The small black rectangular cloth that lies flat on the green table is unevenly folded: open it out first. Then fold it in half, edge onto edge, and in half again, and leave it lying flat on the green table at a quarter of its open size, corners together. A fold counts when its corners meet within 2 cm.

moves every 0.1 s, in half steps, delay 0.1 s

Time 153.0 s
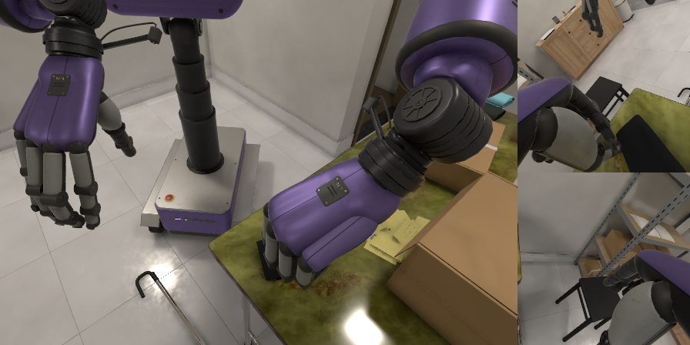C545 R424610354500600500492500400168t526482716i537682718m507683719r478684713l451681680e309517419 L521626320500600500596500529000t538428716i537407713m510424630r483429617l463432605e595503429

Lt499515502
Lt498517502i500497502
Lt498516501i500497502
Lt498516501i500497502
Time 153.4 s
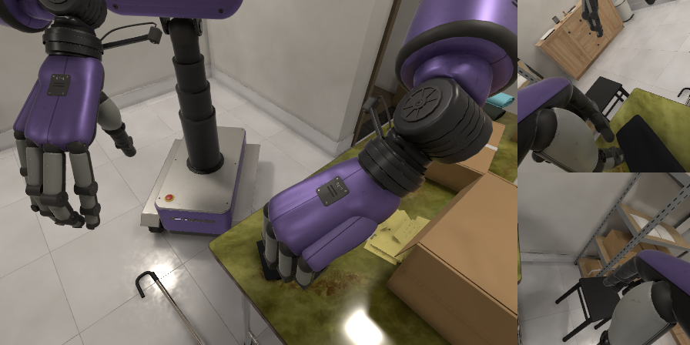C545 R424610354500600500492500400168t526482716i537682718m507683719r478684713l451681680e309516419 L521626320500600500596500529009t536449719i536403716m510424630r483429617l463432605e595503429

Lt498516500i500497502
Lt499514500i501497502
Lt499508500i500497502
Lt500503499i500497501
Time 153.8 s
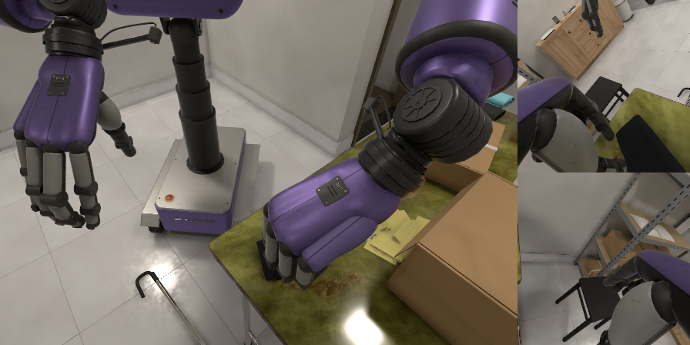C545 R424610354500600500492500400168t526482716i537682718m507683719r478684713l451681680e309516419 L521626320500600500596500529030t534468719i537399718m510424630r483429617l463432605e595503429

Lt500499499i500498501
hold
hold
L501504506492500498500
L502512511484500496500
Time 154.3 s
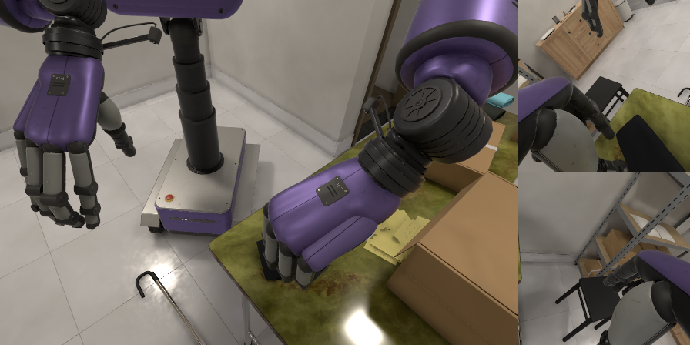C545 R424610354500600500492500400168t526482716i537682718m507683719r478684713l451681680e309516419 L521626320500600499596500529031t534468718i537396720m510424630r483429617l463432605e595503429

L502520515475500496500
L500524516469500495500e520510514
L502536515476502495500e507520500
L502542511487502498500e495538484
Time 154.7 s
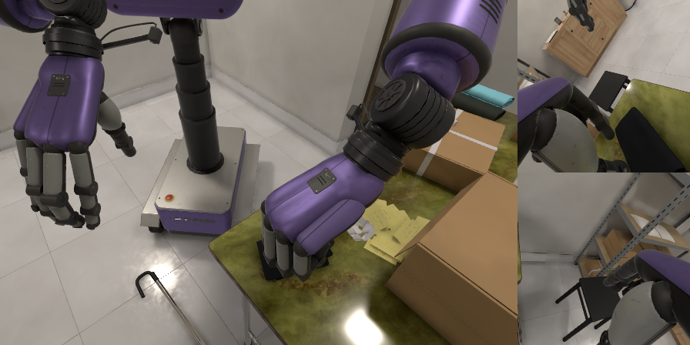C545 R424610354500600500492500400168t526482716i537682718m507683719r478684713l451681680e309517419 L522632322504598481596501529031t534468718i537396720m510424630r483429617l463432605e601501435

L502538503e490544478
L500528504e485542474
L498516501e482536473
L499514503e480530474
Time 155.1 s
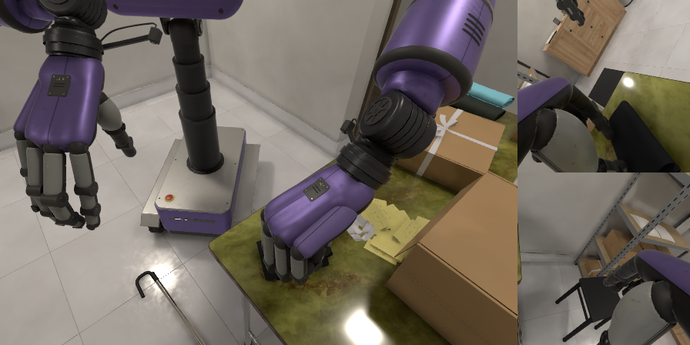C545 R424610354500600500492500400168t526482716i537682718m507683719r478684713l451681680e309517419 L522639322504598478596502529031t534468718i537396720m510424630r483429617l463432605e602504435

L501512502498500501500e478522474
L502512503
L502512503
hold
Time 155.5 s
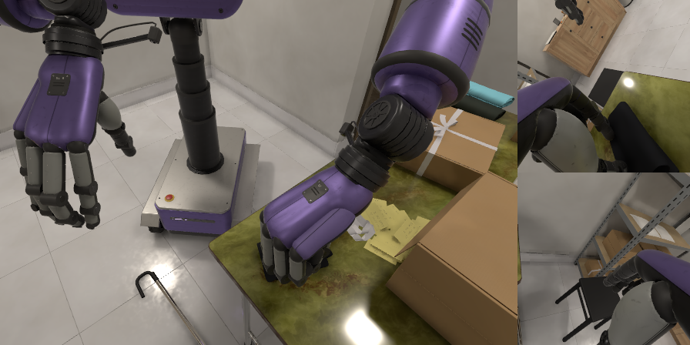C545 R424610354500600500492500400168t526482716i537682718m507683719r478684713l451681680e309517419 L521640322504597478596502529031t533468718i537398719m510424630r483429617l463432605e601504434

hold
Lt501491502
Lt500493502
L502512503t500492502
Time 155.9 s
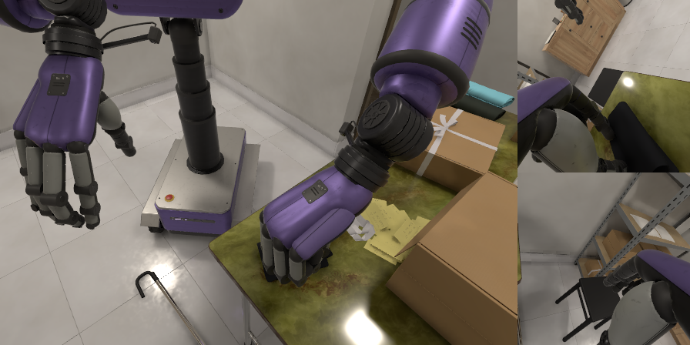C545 R424610354500600500492500400168t526482716i537682718m507683719r478684713l451681680e309517419 L522640322505597478596502529029t533466719i537397719m510424630r483429617l463432605e600503434

Lt501488501
Lt502487500
Lt503485500
Lt504484499
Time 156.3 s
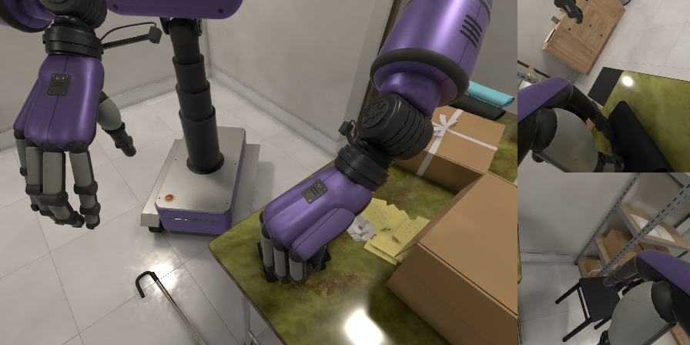C545 R424610354500600500492500400168t526482716i537682718m507683719r478684713l451681680e309517419 L522640321506597478596501529020t531457721i537397719m510424630r483429617l463432605e600502434

Lt505484499
Lt505483498
Lt505486498
hold
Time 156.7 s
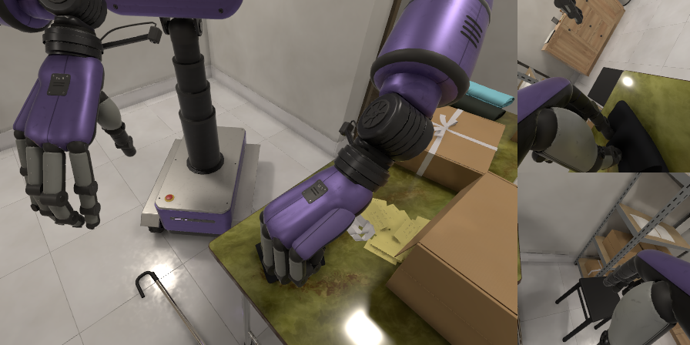C545 R424610354500600500492500400168t526482716i537682718m507683719r478684713l451681680e309517419 L522640321505597478596501528003t533440720i537397719m510424630r483429617l463432605e600503434

hold
hold
Lt505481494i500509498
Lt505479492i500511496
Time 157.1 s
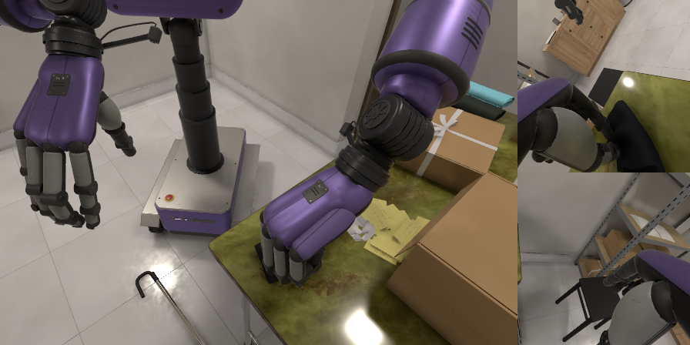C545 R424610354500600500492500400168t526482716i537682718m507683719r478684713l451681680e309517419 L522640321505597478596502528000t534434719i537397719m510424630r483429617l463432605e600503434

Lt505480492i500511496
Li500511496
hold
Li499511496
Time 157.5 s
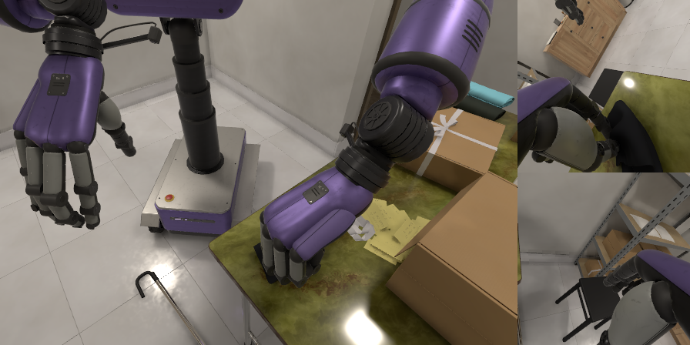C545 R424610354500600500492500400168t526482716i537682718m507683719r478684713l451681680e309517419 L521641321504597477596503528000t536428716i538399718m510424630r483429617l463432605e601504434

hold
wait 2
L501498506
L502484508
L502460508e490498492
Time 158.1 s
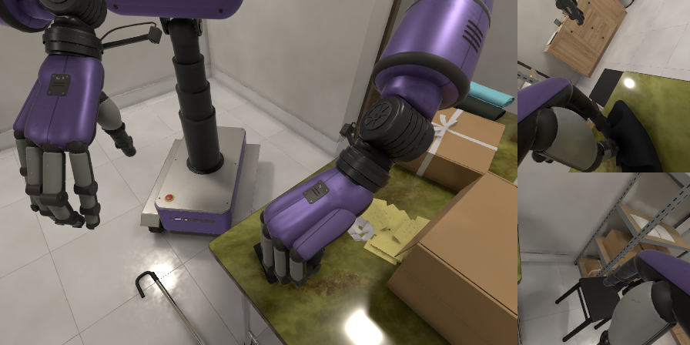C545 R424610354500600500492500400168t526482716i537682718m507683719r478684713l451681680e309517419 L521640321503597478596503528000t536427716i538399718m510424630r483429617l463432605e601504435

L500436507502498499500e490486494
L495426512506494499500e481472491
L495432515510492497500
L495448515510494497500
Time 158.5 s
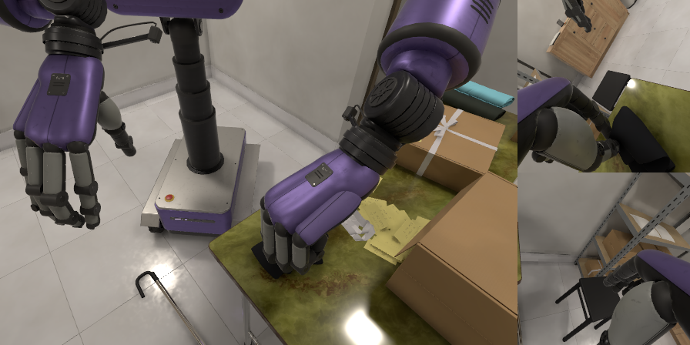C545 R424609354500600500492500400168t526482716i537682718m507683719r478684713l451681680e309516419 L521630323504598479595503530000t536427716i538399718m510424630r483429617l463432605e603498438

L499464510508496498500e477494481
L501480506e482512478
hold
hold
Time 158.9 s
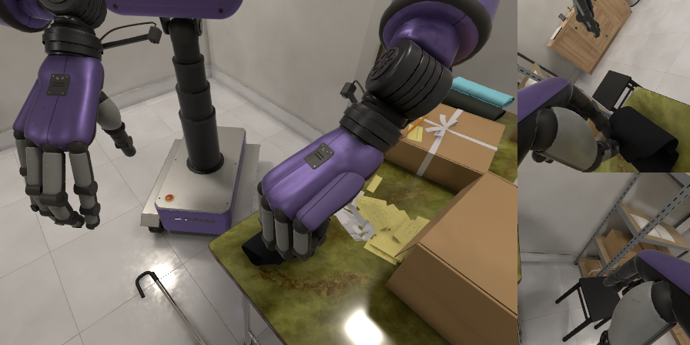C545 R424610354500600500492500400168t526482716i537682718m507683719r478684713l451681680e309516419 L521622325506598484594500534000t536427716i538399718m510424630r483429617l463432605e602492440

hold
hold
hold
hold
